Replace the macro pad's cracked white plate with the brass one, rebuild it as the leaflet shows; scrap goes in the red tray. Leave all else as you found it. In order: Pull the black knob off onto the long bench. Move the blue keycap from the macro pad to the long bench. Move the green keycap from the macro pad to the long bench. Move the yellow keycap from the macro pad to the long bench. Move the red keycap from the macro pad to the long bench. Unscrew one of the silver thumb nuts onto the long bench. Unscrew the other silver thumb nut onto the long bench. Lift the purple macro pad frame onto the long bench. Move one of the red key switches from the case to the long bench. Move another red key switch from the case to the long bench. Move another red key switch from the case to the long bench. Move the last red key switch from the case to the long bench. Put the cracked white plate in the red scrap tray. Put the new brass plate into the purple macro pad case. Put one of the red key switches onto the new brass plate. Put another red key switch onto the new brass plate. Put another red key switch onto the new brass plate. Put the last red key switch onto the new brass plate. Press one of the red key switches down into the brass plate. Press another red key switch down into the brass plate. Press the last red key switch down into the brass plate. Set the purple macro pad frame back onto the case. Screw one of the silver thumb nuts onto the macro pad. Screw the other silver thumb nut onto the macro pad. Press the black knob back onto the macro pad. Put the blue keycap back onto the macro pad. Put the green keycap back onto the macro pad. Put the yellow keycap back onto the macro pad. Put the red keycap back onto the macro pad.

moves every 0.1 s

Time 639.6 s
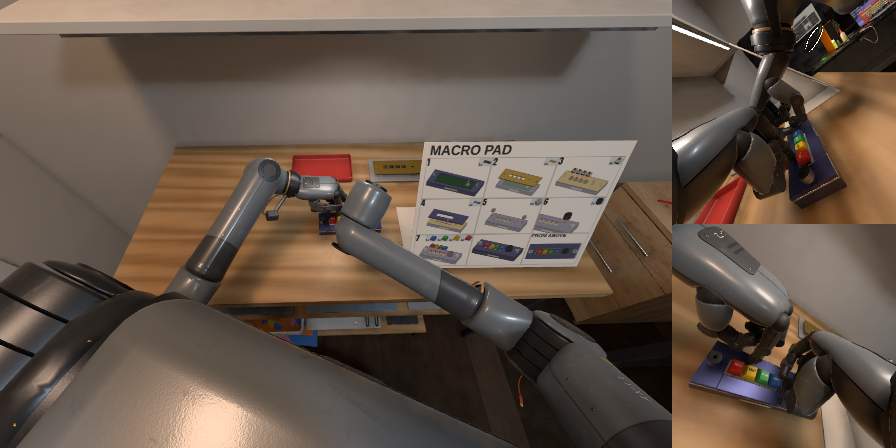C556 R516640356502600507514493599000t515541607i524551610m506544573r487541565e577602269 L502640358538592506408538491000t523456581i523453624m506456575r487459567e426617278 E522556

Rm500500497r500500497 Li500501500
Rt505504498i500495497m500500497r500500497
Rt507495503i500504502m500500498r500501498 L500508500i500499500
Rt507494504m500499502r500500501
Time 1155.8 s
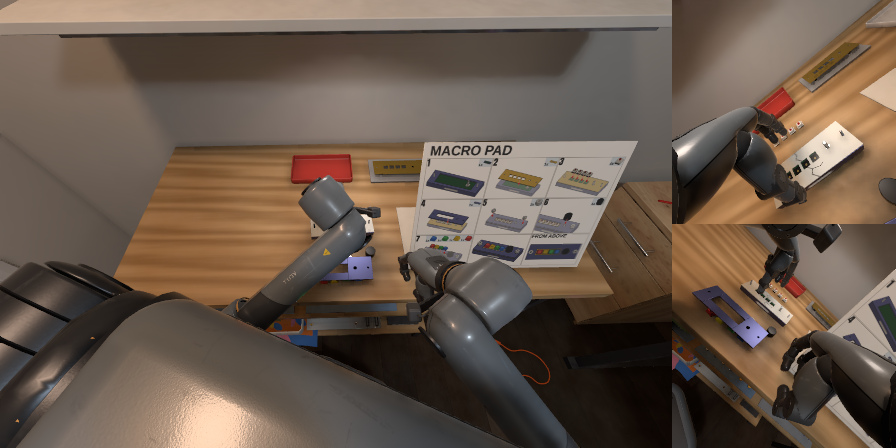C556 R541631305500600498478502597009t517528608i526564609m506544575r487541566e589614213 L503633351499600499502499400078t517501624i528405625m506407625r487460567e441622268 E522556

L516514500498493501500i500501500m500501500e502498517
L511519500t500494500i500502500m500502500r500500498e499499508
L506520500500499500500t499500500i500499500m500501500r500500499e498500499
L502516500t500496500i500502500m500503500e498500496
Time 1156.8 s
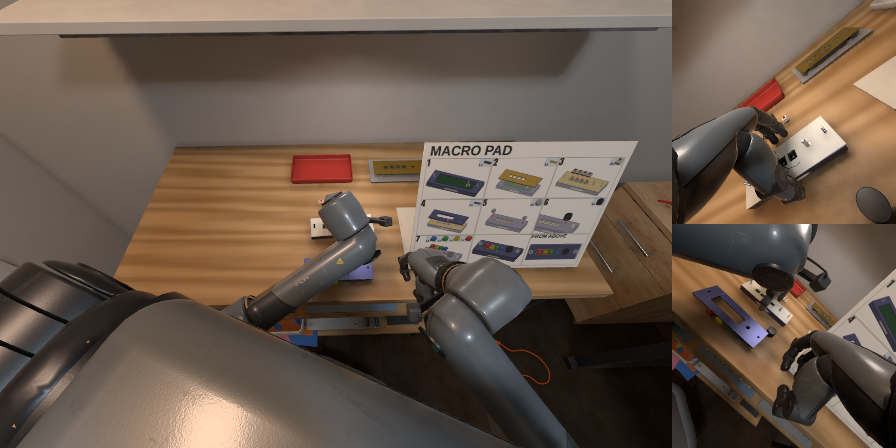C556 R541631305500600498478502597009t517528608i526564609m506544575r487541566e589614213 L507643352499600498507499400073t517498624i528408625m506408625r487460567e440622271 E522556

L500503499i500501500
Lt500493500i500503500m500504500r500500497
Lt500499500i500500499m500501500r500501500
Lt500496500i500503500m500503500r500500499
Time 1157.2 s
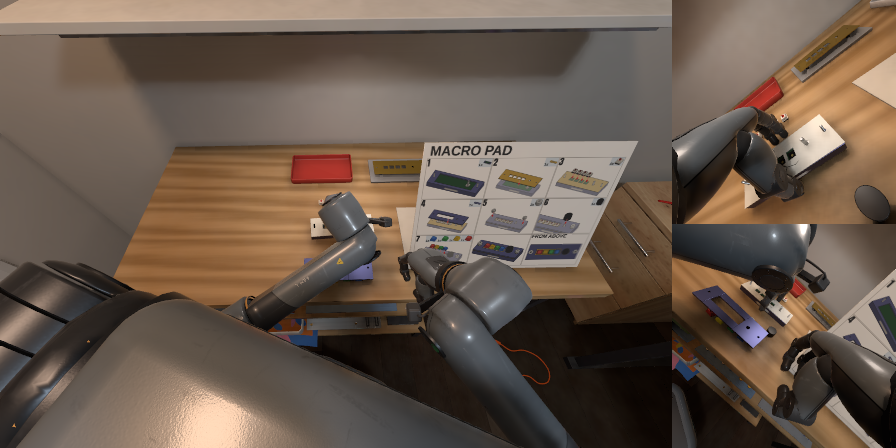C556 R541631305500600498478502597009t517528608i526564609m506544575r487541566e589614213 L507643351499600498507498400066t517494624i527411624m506411625r487460566e440622271 E522556

Lt500503500i500501500m500499500r500500502
Lt500499500i500504500m500503500
Lt500496500i499505500m500505500r500500501
Lt500496500i499505500
Lt500496500i499506500m500505500
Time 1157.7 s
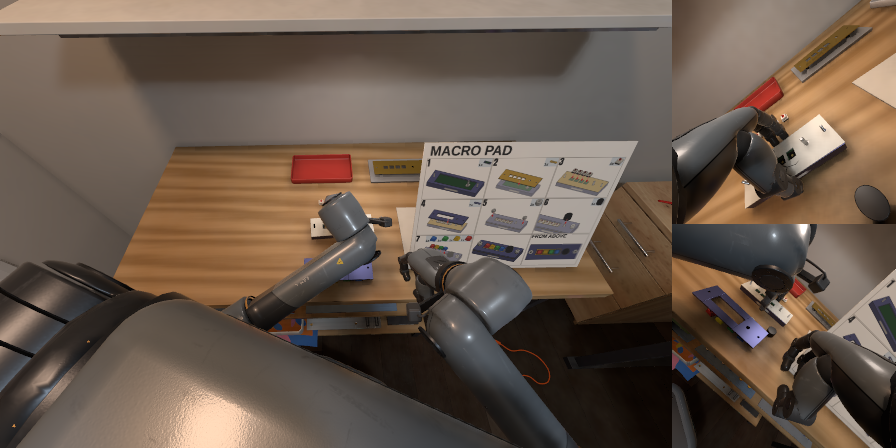C556 R541631305500600498478502597009t517528608i526564609m506544575r487541566e589614213 L507643351499600498507498400060t517492624i527415625m506415625r487460567e440622271 E522556

Lt500496500i500505500m500505500
Li500501500m500501500
Lt500500499i500501500
Lt500496500i500503500m500502500r500500498
Lt500495500m500504499r500500497
Lt500493500i500505500m500505499
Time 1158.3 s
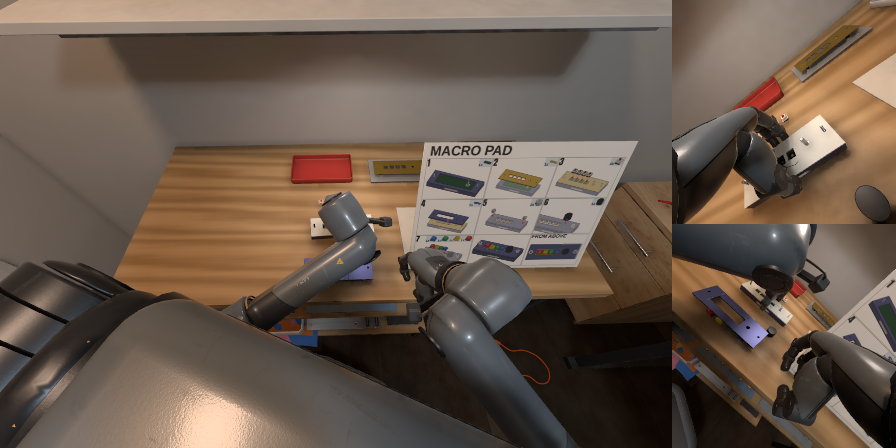C556 R541631305500600498478502597009t517528608i526564609m506544575r487541566e589614213 L507643351499600498507498400055t517489624i527418625m506418625r487460565e440622271 E522556

Lr500500497
Lr500500497
hold
Lr500500497
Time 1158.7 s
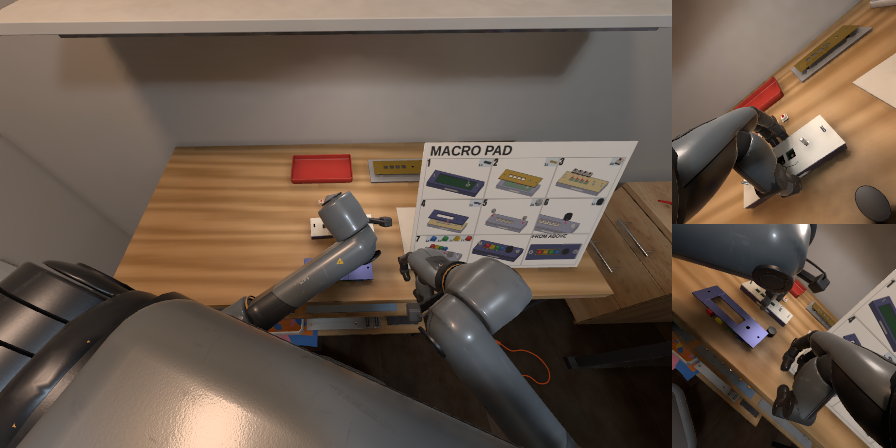C556 R541631305500600498478502597009t517528608i526564609m506544575r487541566e589614213 L507643351499600498507498400054t517489624i527419625m506418624r487460561e440622271 E522556

hold
hold
L500499499t501494500r500499498
L500498499
L500498500
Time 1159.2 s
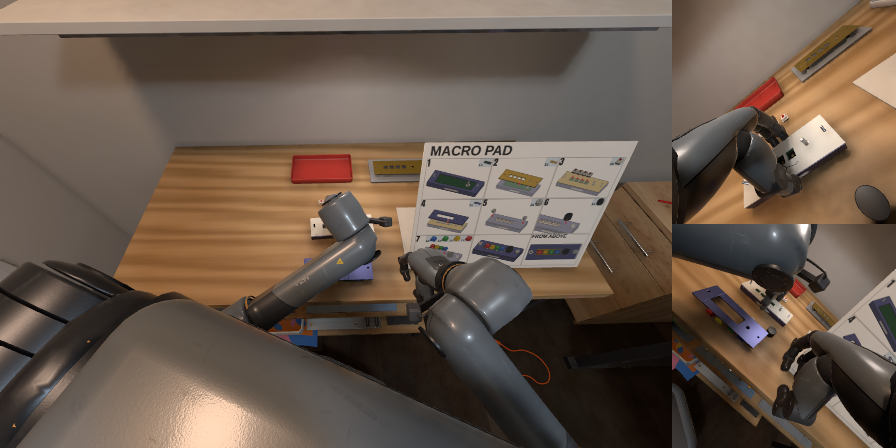C556 R541631305500600498478502597009t517528608i526564609m506544575r487541566e589614213 L507643351499600497507497400054t517489624i527418625m506418624r487459558e440622271 E522556

L500497500
L500497500
L500496500
L500496500
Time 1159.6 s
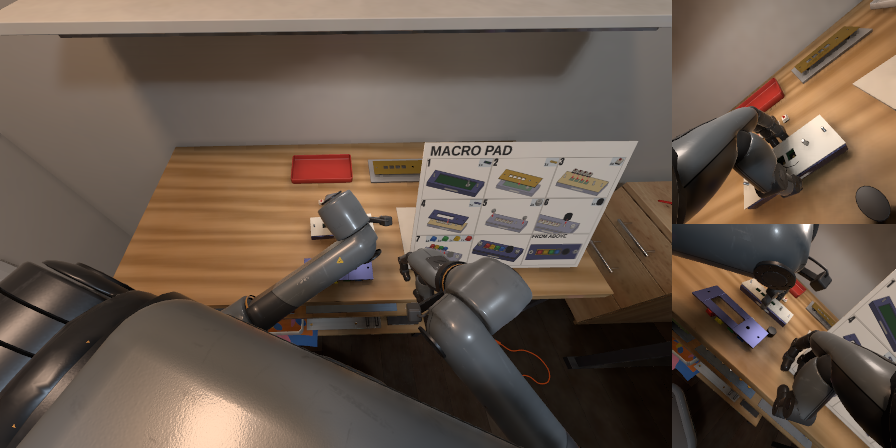C556 R541631305500600498478502597009t517528608i526564609m506544575r487541566e589614213 L507643351499600497507498400054t517489624i527419625m506419624r487459558e440622271 E522556

L500497500
L500499500
Lt500493499i500504499m500503500r500499500
hold
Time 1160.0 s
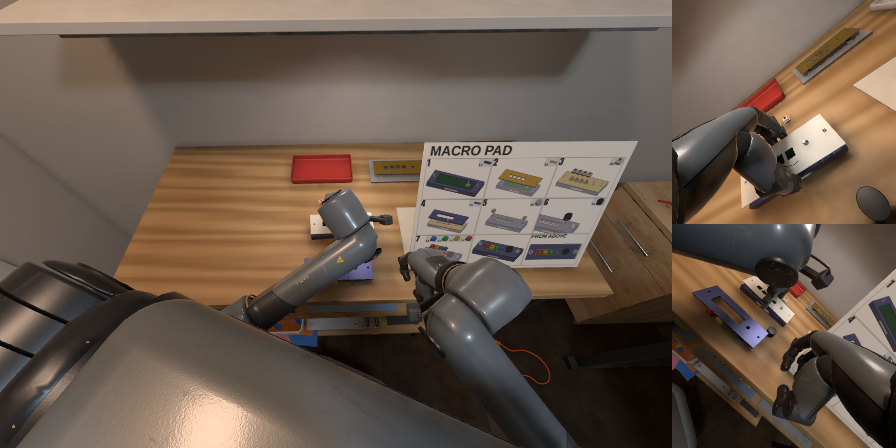C556 R541631305500600498478502597009t517528608i526564609m506544575r487541566e589614213 L507642351499600498507498400050t517488624i527420625m506421624r487459558e441622271 E522556

Li500504500
hold
hold
hold
L500499500t500497500i500502500m500501500
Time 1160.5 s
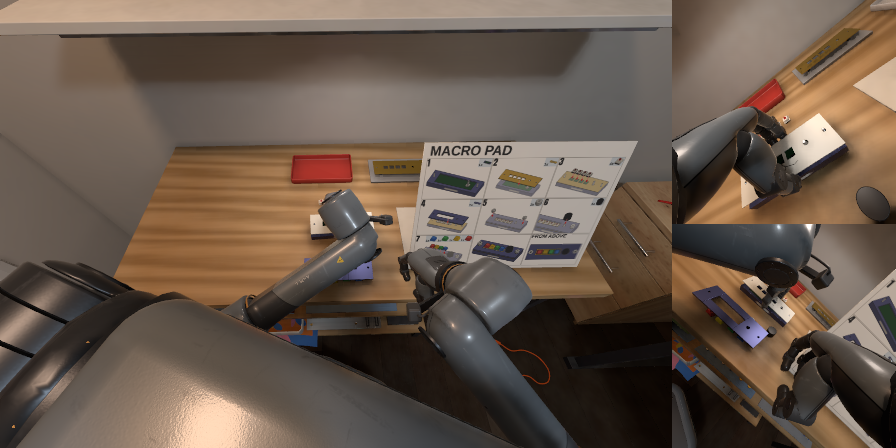C556 R541631305500600498478502597009t517528608i526564609m506544575r487541566e589614213 L507642351499600498507498400049t517487623i526421625m506422624r487458558e441622271 E522556

Lt500499500i500499500m500499500
L500498500t500501500i500499500m500499500
L499497500t500502500
L499496500
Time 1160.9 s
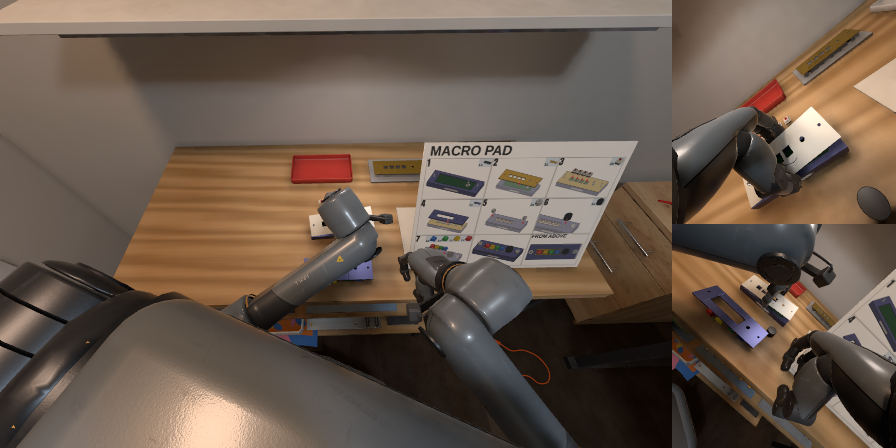C556 R541631305500600498478502597009t517528608i526564609m506544575r487541566e589614213 L507641351499600498507498400050t517487623i526421625m506421624r487458558e441622271 E522556

L500497499
L500497499t500499500i500499500
L500497500m500499500r500501503
L500497500r500501505
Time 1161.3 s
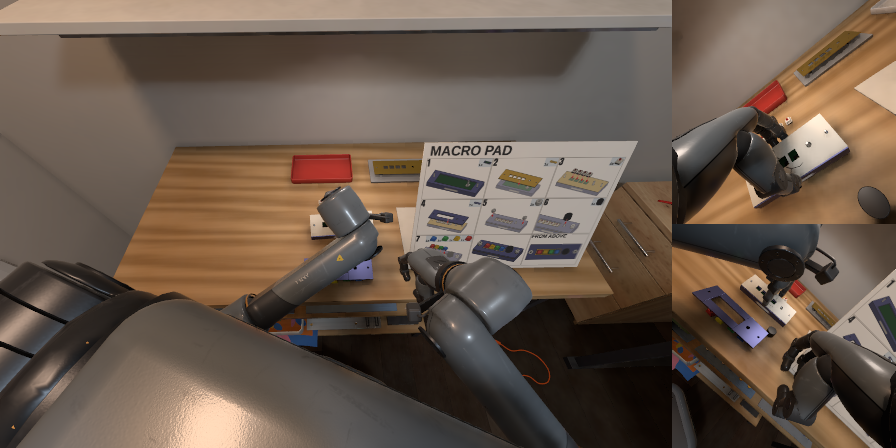C556 R541631305500600498478502597009t517528608i526564609m506544575r487541566e589614213 L507639351499600498507498400050t517487623i527420625m506420624r487458560e441622272 E522556

L500498500
L500498500r500501503
L500498500
hold
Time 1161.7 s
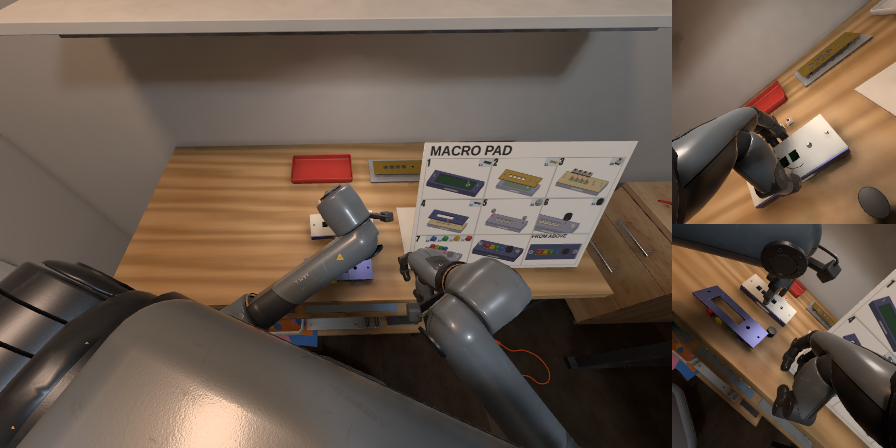C556 R541631305500600498478502597009t517528608i526564609m506544575r487541566e589614213 L507639351499600498507498400050t517487623i527420625m506420624r487460564e441622272 E522556

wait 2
L500501500t500501500
Lt500502500i500498500m500498500
L500503499
L500504499t500503500i500497500m500497500
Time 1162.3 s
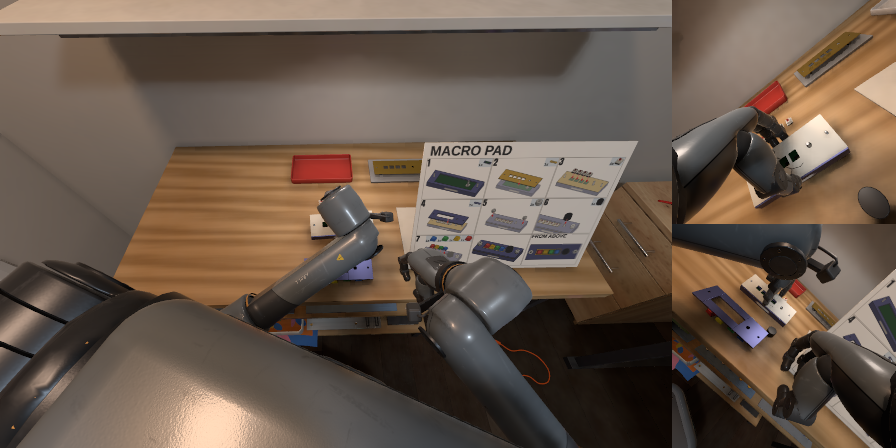C556 R541631305500600498478502597009t517528608i526564609m506544575r487541566e589614213 L507639351499600498507498400053t517488623i527419625m506419624r487460564e441622271 E522556

L500504499t500505500i500496500m500496500r500500501
Lt500502500i500498500m500498500
L500501500t500505500i500495500m500495500r500500502
Lt500503500r500500502
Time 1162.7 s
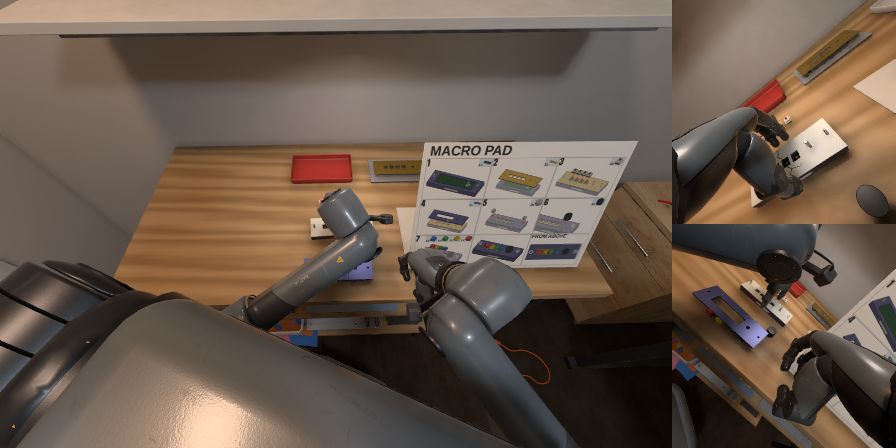C556 R541631305500600498478502597009t517528608i526564609m506544575r487541566e589614213 L507640351499600498507498400059t517491623i527416625m506416624r487460564e441622271 E522556

hold
Li500499500r500500501
L500500500
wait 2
L500496500t500501500
L500491500t500502500i500498500m500498500
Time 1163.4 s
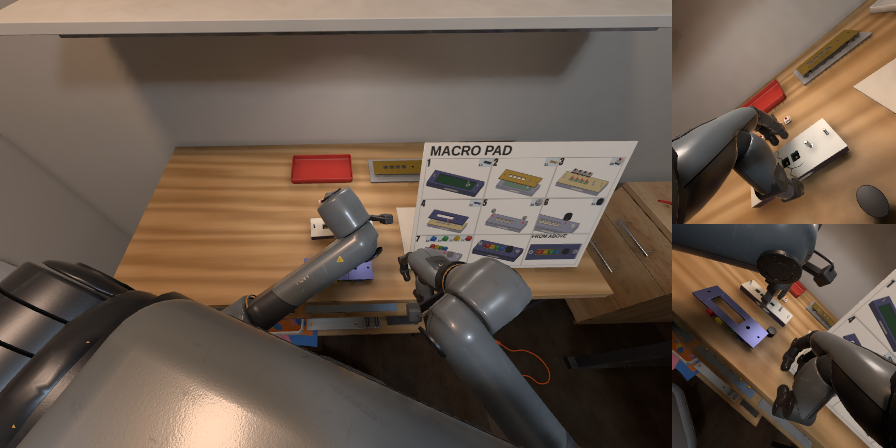C556 R541631305500600498478502597009t517528608i526564609m506544575r487541566e589614213 L507640351499600498507498400065t517494623i527412625m506412624r487460566e441622271 E522556

L499487500500502500500
L498487500500506500500t500502500
L497490501500510500500i500499500
L497493501500513500500t500502500i500499500m500499500
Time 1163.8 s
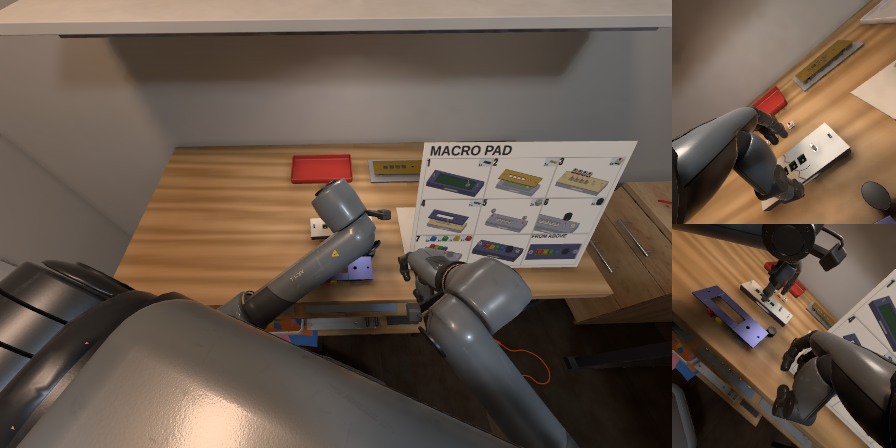C556 R541631305500600498478502597009t517528608i526564609m506544575r487541566e589614213 L506635351498600498499498400069t517496623i527410625m506410624r487460566e440621273 E522556

L497495500500514500500
L497496499500514500500i500499500m500499500e482496503
L497497500500512500500
L497498500500510500500
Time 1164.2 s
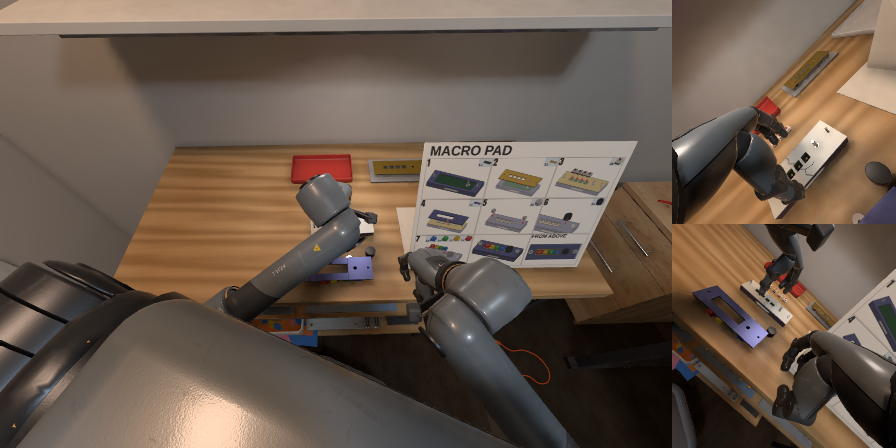C556 R541631305500600498478502597009t517528608i526564609m506544575r487541566e589614213 L505633350498600498479498402071t516497623i528409625m506410624r487460566e433620274 E522556

L498498500501507500500
L498498500501505500500
hold
hold
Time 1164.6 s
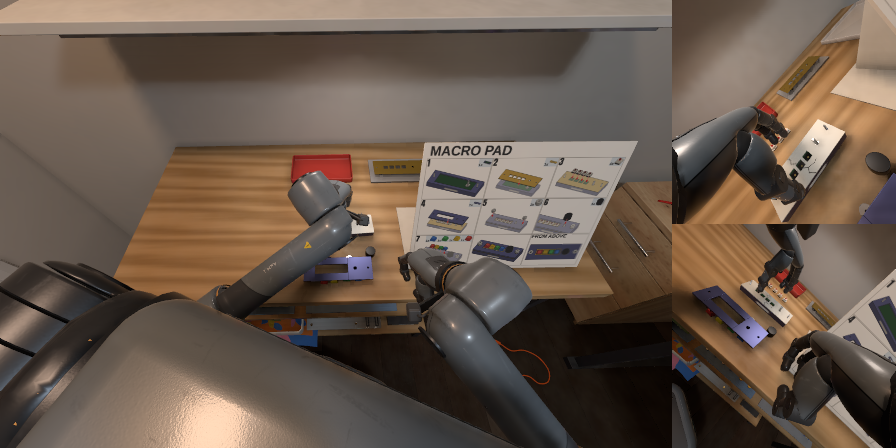C556 R541631305500600498478502597009t517528608i526564609m506544575r487541566e589614213 L504632350498600499471499404071t516497623i528409625m506409624r487460566e430619274 E522556

hold
Lt500501500i500499500
Lt500504500i500495500m500512498
Lt500509500i501490500m500531484
Lt500513499i501488499m500544462
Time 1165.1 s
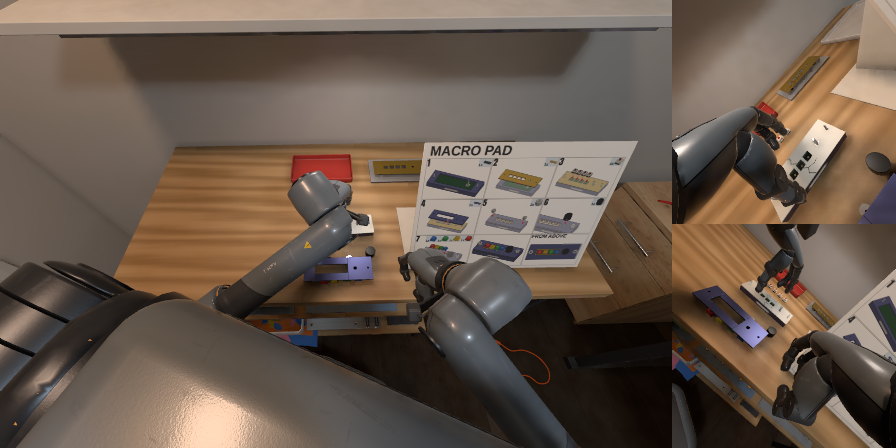C556 R541631305500600498478502597009t517528608i526564609m506544575r487541566e589614213 L504632350498600499472499404070t516503624i528402625m506431616r487460566e431619274 E522556

Lt501512499i501490499m500533456
Lm500516468
hold
Lt500501500m500501495
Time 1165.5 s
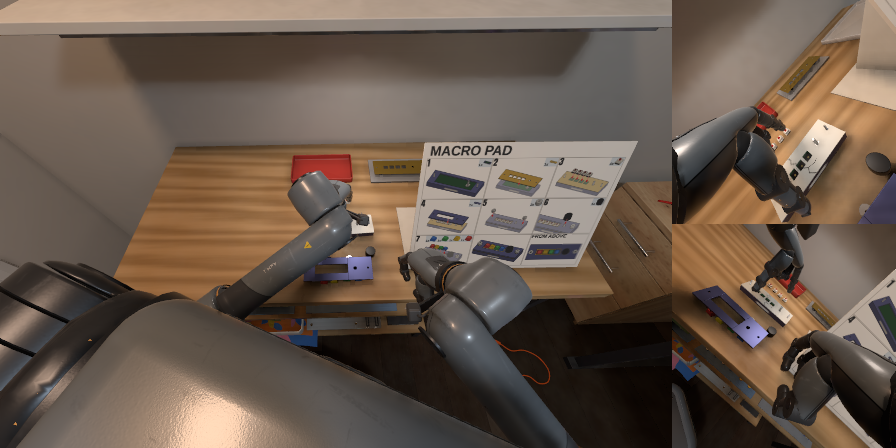C556 R541631305500600498478502597009t517528608i526564609m506544575r487541566e589614213 L504632350498600499472499404071t517513622i529394624m506456577r487460566e431619274 E522556

hold
hold
L500500500500504500500t500498501i500502501
L500500500500507500500i500507502
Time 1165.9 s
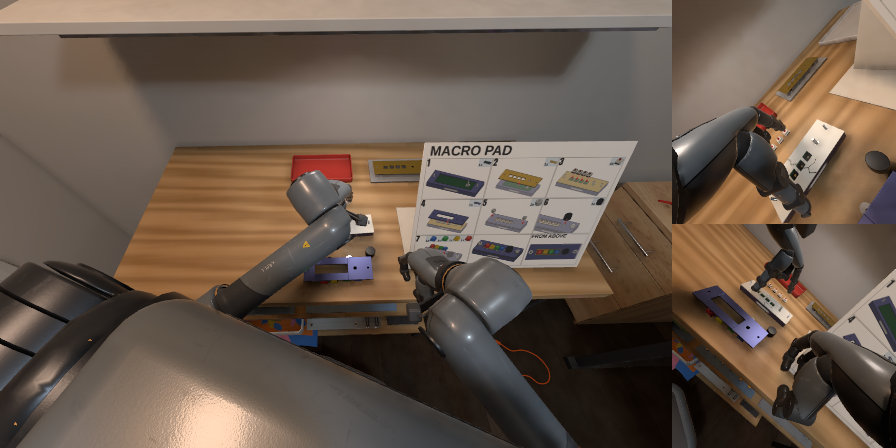C556 R541631305500600498478502597009t517528608i526564609m506544575r487541566e589614213 L504632350497600499468498405070t517512622i529395624m506456575r487460566e430619274 E522556

L498500500499511500500t499496501
L498501501499514500500t499494501i499507500
L497502501500516500500t500491501i500504500
L497501500500516499500i499505500
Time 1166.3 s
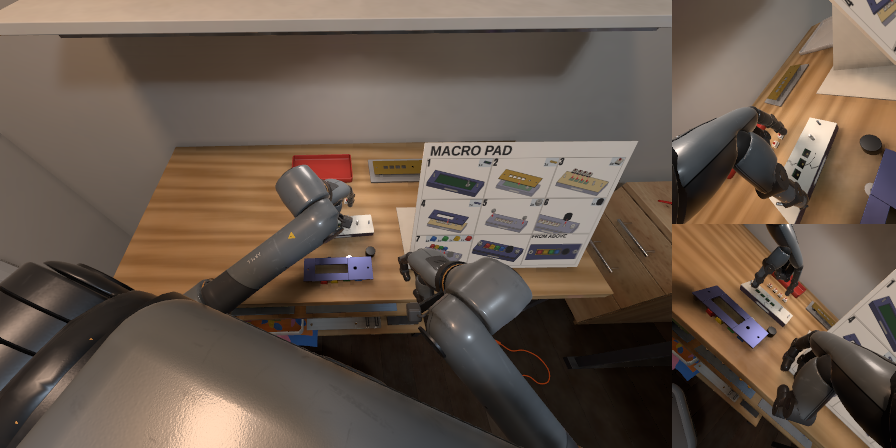C556 R541631305500600498478502597009t517528608i526564609m506544575r487541566e589614213 L503633350497600499449498414058t517504624i528404625m506456575r487460566e425617275 E522556

L497501499500515499500t500495500i499505500
L497501500500515500500t500494499i500507498
L498501500500515500500i500507496
L498501500500516500500t500494496i500505495
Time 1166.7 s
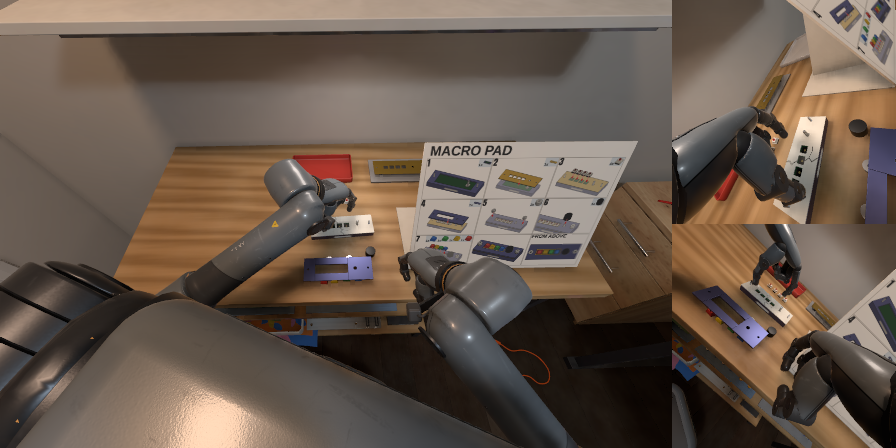C556 R541631305500600498478502597009t517528608i526564609m506544575r487541566e589614213 L502633349497600500431498428046t517497623i527413623m506456575r487460566e419614277 E522556

L498501500500516500500t500494493i500505493
L497501501500515500500t500493490i500506490
L498501501500515499500t500490487i500505492
L498501500500515499500t500494492i500505493
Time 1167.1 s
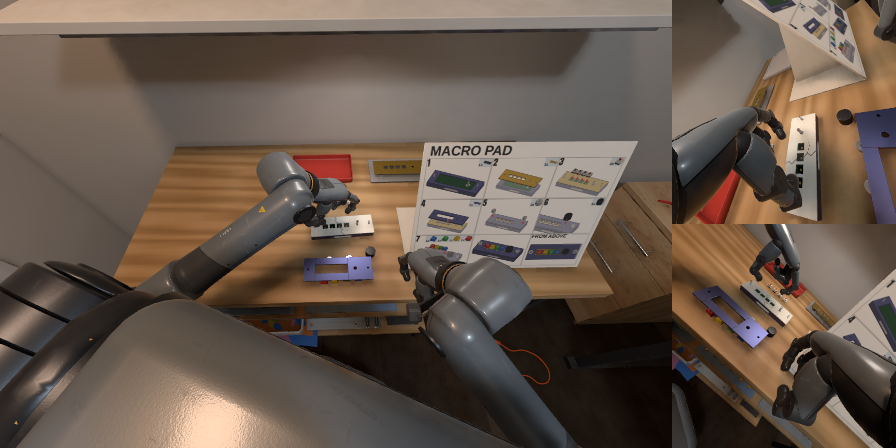C556 R541631305500600498478502597009t517528608i526564609m506544575r487541566e589614213 L501634349498600501416499446032t517487611i527420612m506456575r487460566e414610280 E522556

L499501500500516500500t500492495i500505496
L498501501499516500500i499507497
L499501501499515500500t500490499i499511499
L499503500500514500500t500498499i500503499m500500499
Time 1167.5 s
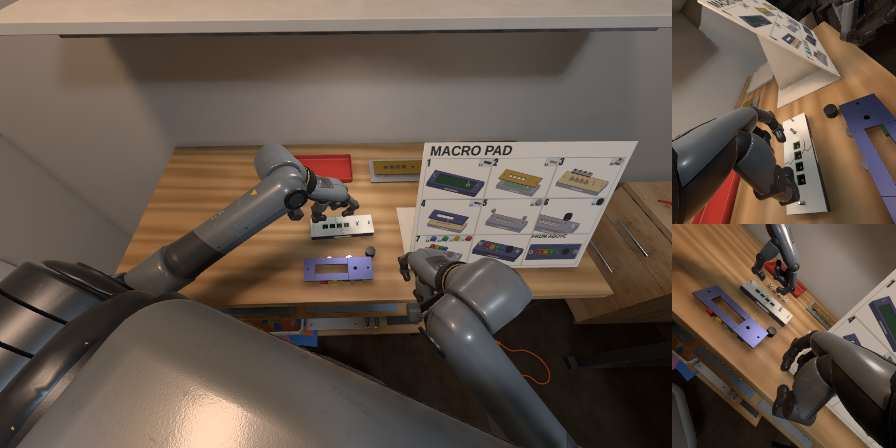C556 R541631305500600498478502597009t517528608i526564609m506544575r487541566e589614213 L500635349498600501406498466020t517479608i526429609m506456575r487460566e411607285 E522556

L498505500500511500500i500501500m500501500
L497509500500507500500t500497500i500504500m500501500
L498514500t500493500i500504500m500500501
L499516499500501500500t500497500i500505500m500499500
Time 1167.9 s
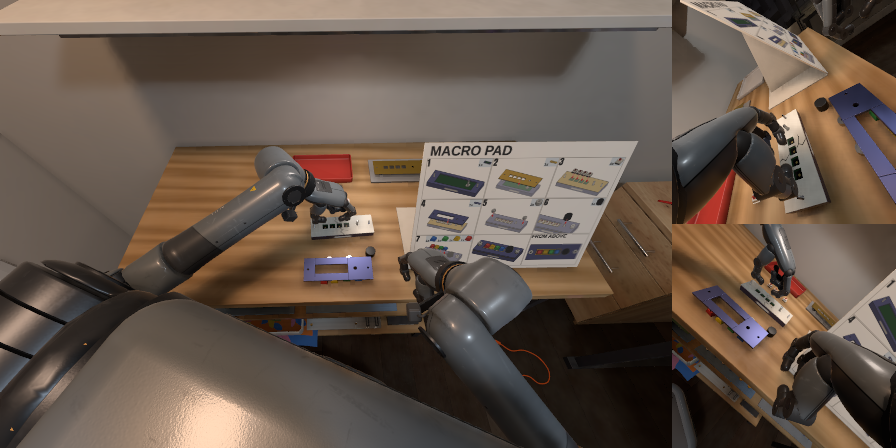C556 R541631305500600498478502597009t517528608i526564609m506544575r487541566e589614213 L499639349498600501403498475014t517475608i526433609m506457575r487460566e410605286 E522556

L500514499t500497500i500503500
L500512500
L500509500t500498500
L500506500t500502500
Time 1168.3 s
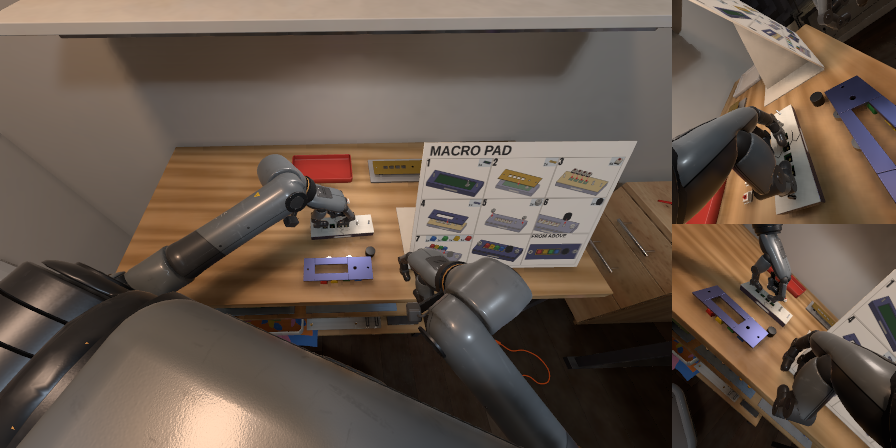C556 R541631305500600498478502597009t517528608i526564609m506544575r487541566e589614213 L499643349497600501403498475010t518472607i526435609m506456575r487460566e410606286 E522556

L499505501t500500499i500503499m500500498r500500498
Li500504499m500500497r500500497
hold
L499500500t499501501i500498501m500500502r500500502
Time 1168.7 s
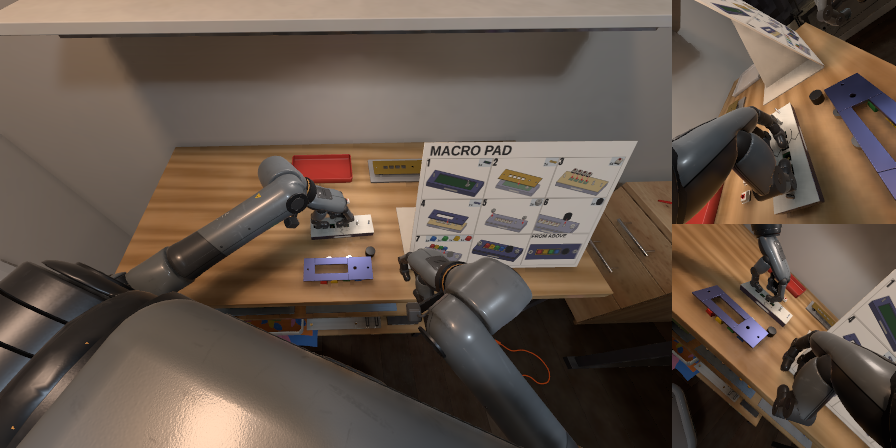C556 R541631305500600498478502597009t517528608i526564609m506544575r487541566e589614213 L499644349497600501403498475007t519471606i525438608m506456572r487460564e410606285 E522556

hold
L501499500t498502502
L503498500500499499500
L504497501500497499500
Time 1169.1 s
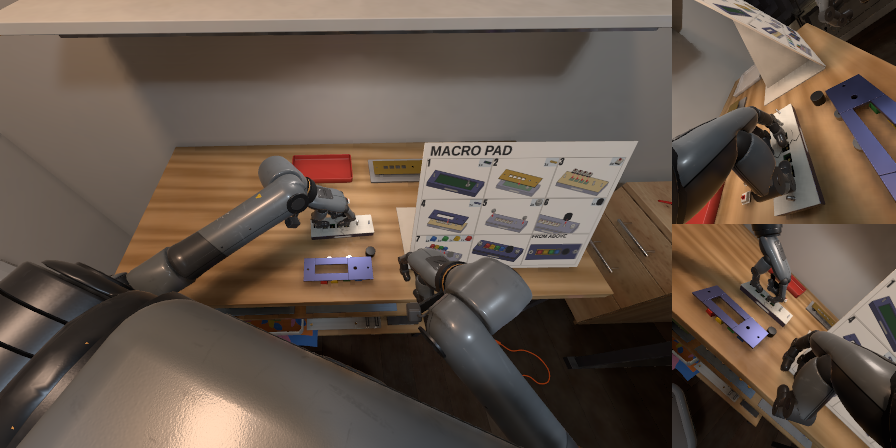C556 R541631305500600498478502597009t517528608i526564609m506544575r487541566e589614213 L500644349498600501403498474010t517472608i526435609m506456575r487460567e410606285 E522556

L505498501500496500500t500501500i500499500
L506500501500496500500
L507501500500496500500i500499500
L506501500500497500500t500501500
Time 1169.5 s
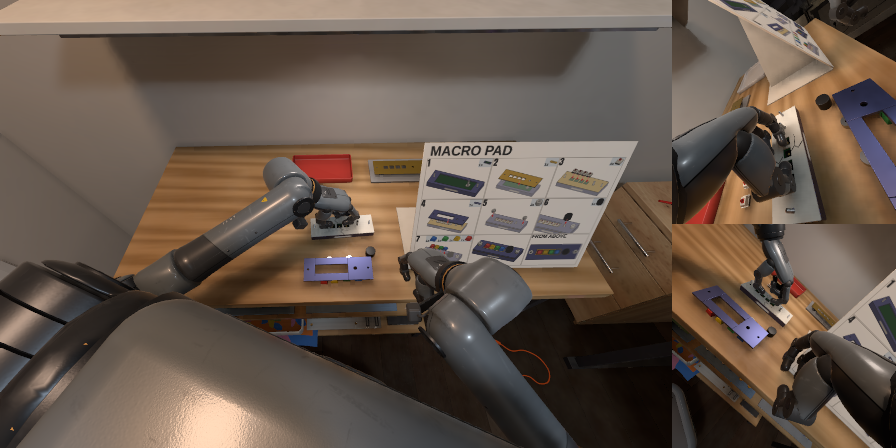C556 R541631305500600498478502597009t517528608i526564609m506544575r487541566e589614213 L502644350498600501405498469011t517473608i526434609m506456575r487460567e412608285 E522556

L504500500500497500500
L503500500
L502501500500499500500
hold
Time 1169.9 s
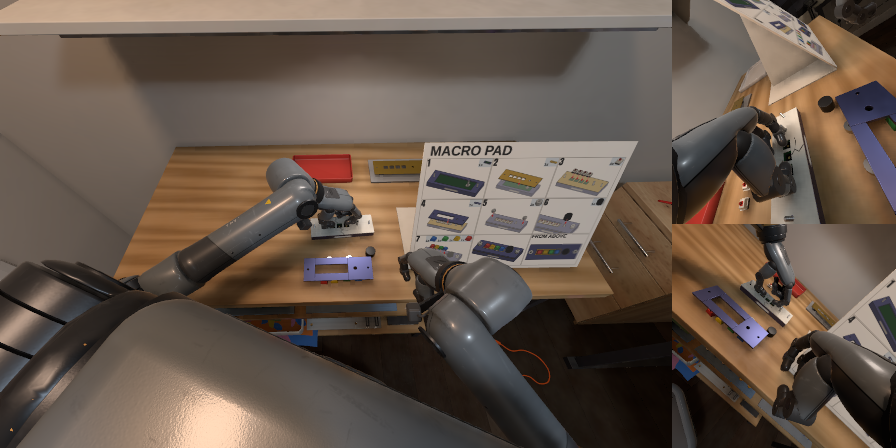C556 R541631305500600498478502597009t517528608i526564609m506544575r487541566e589614213 L503644350498600501406498466012t517473608i526434609m506456575r487460567e414609285 E522556

hold
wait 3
L500500500500499500500
Li500499500
L500500500500498500500
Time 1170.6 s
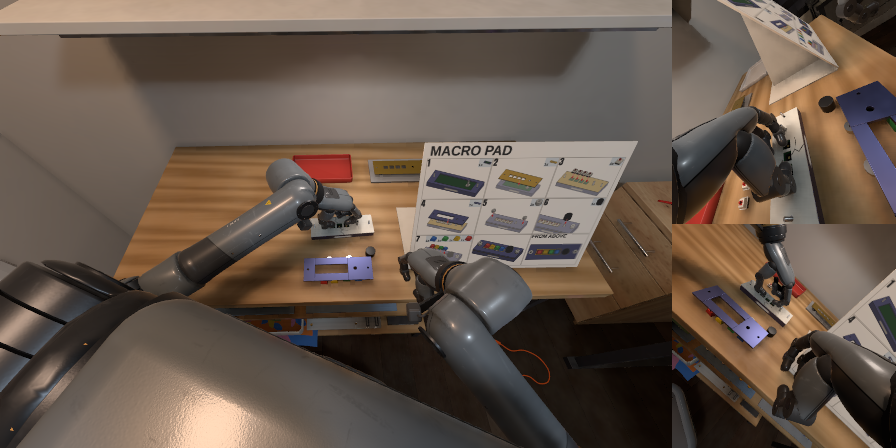C556 R541631305500600498478502597009t517528608i526564609m506544575r487541566e589614213 L503644350498600501406498465012t517473608i526434609m506456575r487460567e414609285 E522556

L500500500500497500500
L499501500
L500501500500498500500
L500501501
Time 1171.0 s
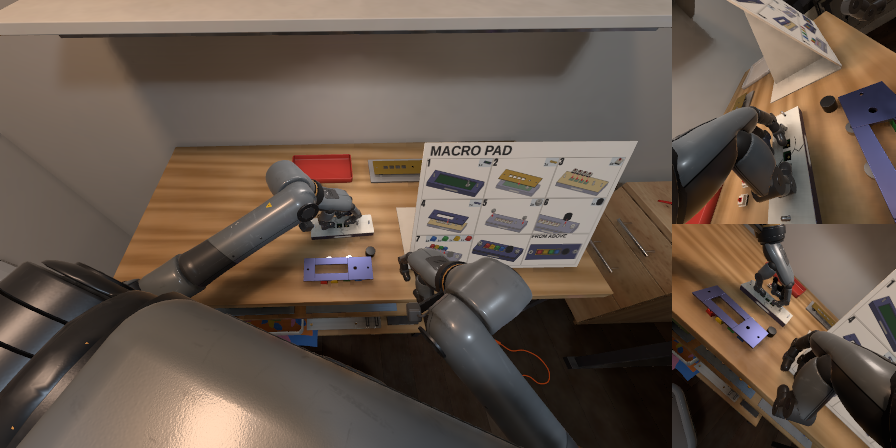C556 R541631305500600498478502597009t517528608i526564609m506544575r487541566e589614213 L503644350498600501408498462012t517474608i526433609m506456575r487460567e414609284 E522556

L500502501i500501500
hold
L500501500
L499502500
Lt501500500
L500500500
hold
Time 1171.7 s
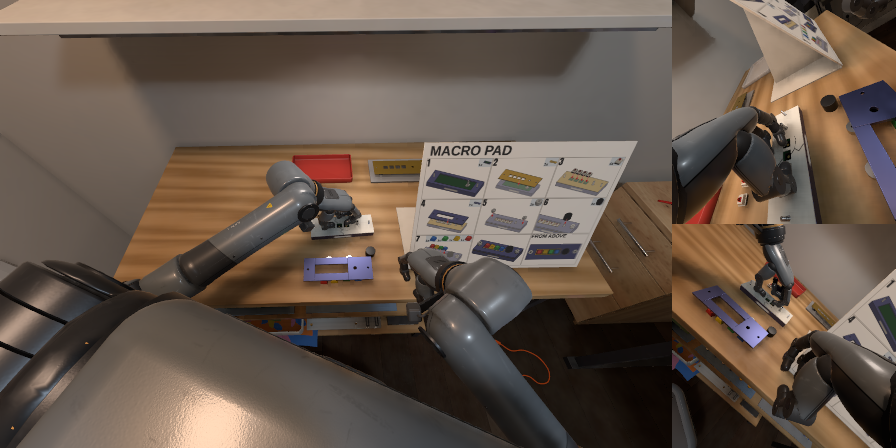C556 R541631305500600498478502597009t517528608i526564609m506544575r487541566e589614213 L503645350498600501408498461012t518473608i526434609m506456575r487460567e414609284 E522556

hold
Li500499500
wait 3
L500500500500501500500
L500501500500503500500
Lt499500500
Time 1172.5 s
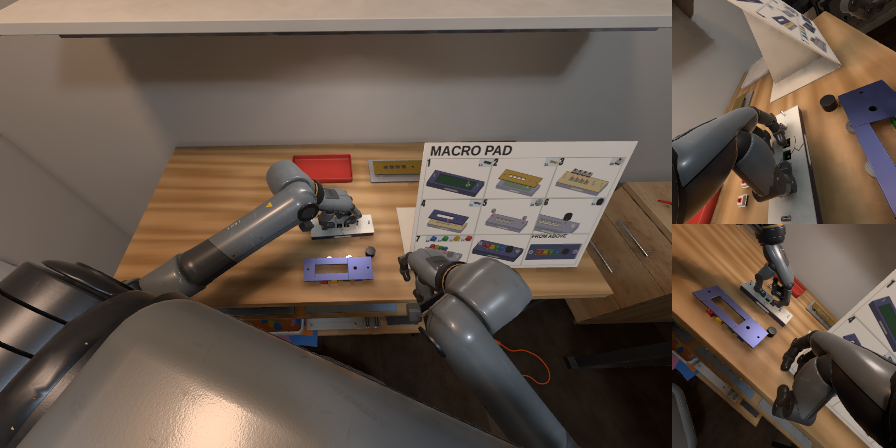C556 R541631305500600498478502597009t517528608i526564609m506544575r487541566e589614213 L503645350498600501407498463012t518473608i526434609m506456575r487460567e414609284 E522556

L500502499
Li500500501
hold
L500501500
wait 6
Lt500499500i500501500
L500502499t501497499i500503499m500501498r500500498
L500502499500501501500m500500497r500500497
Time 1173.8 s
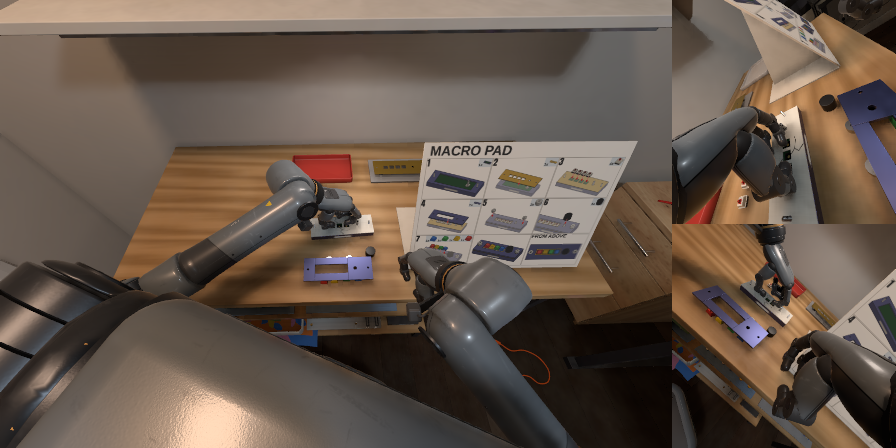C556 R541631305500600498478502597009t517528608i526564609m506544575r487541566e589614213 L503645350498600501407499464010t517472607i526435609m506456575r487460566e414609284 E522556

L500501499500502501500i500503499
L500501500500503500500m500500497r500500497
Lt500498499m500500497r500500497
Lm500500497
